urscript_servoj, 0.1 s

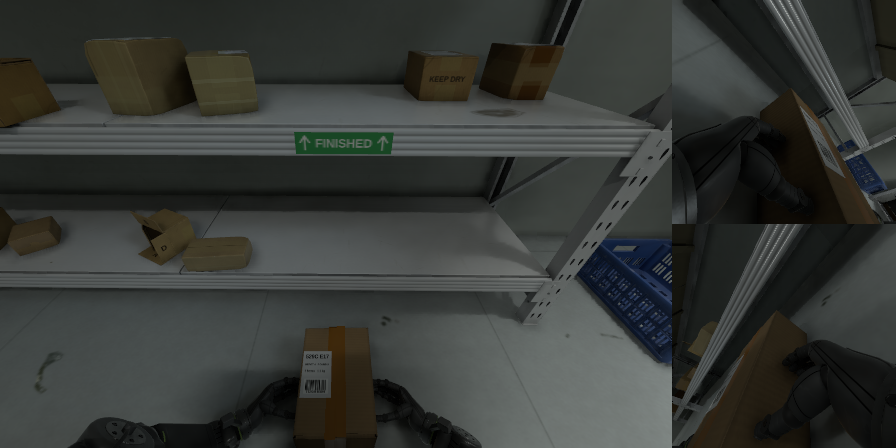R joints 5 16 -25 44 144 -54 -42, 410 -104 64, 4 100 -1, 97 -4 -23, 76, tips 13 -6 104, 18 83 106, 3 83 105, -10 83 102, -23 82 89. L joints 35 25 -119 41 -117 -63 -74, 414 105 66, 0 -100 -1, -98 0 22, 75, tips 13 5 105, 18 -83 106, 4 -83 105, -11 -83 102, -23 -82 89. Torso joints 139. Base. Head 0 37. Camera 139 0 824, 80 0 -60, 0 -100 0
servoj([0.0869, 0.2815, -0.4297, 0.7637, 2.5114, -0.9402, -0.7347]) # right
rq_move(15) # right
set_thumb([0.013, -0.006, 0.104]) # right
set_index([0.018, 0.083, 0.106]) # right
set_middle([0.003, 0.083, 0.105]) # right
set_ring([-0.010, 0.083, 0.102]) # right
set_little([-0.023, 0.082, 0.089]) # right
servoj([0.6059, 0.4279, -2.0735, 0.7098, -2.0443, -1.1020, -1.2916]) # left
rq_move(17) # left
set_thumb([0.013, 0.005, 0.105]) # left
set_index([0.018, -0.083, 0.106]) # left
set_middle([0.004, -0.083, 0.105]) # left
set_ring([-0.011, -0.083, 0.102]) # left
set_little([-0.023, -0.082, 0.089]) # left
set_torso([0.139])
set_base([0.000, 0.000, 0.0000])
set_head([0.0007, 0.6396])

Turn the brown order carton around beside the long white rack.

servoj([0.0768, 0.2744, -0.4321, 0.7925, 2.5086, -0.9208, -0.7319]) # right
rq_move(65) # right
set_thumb([0.012, -0.001, 0.105]) # right
set_middle([0.004, 0.082, 0.106]) # right
set_little([-0.024, 0.083, 0.088]) # right
servoj([0.6124, 0.4341, -2.0650, 0.7549, -2.0363, -1.0786, -1.3198]) # left
rq_move(28) # left
set_thumb([0.013, 0.003, 0.105]) # left
set_index([0.018, -0.083, 0.105]) # left
set_middle([0.003, -0.082, 0.106]) # left
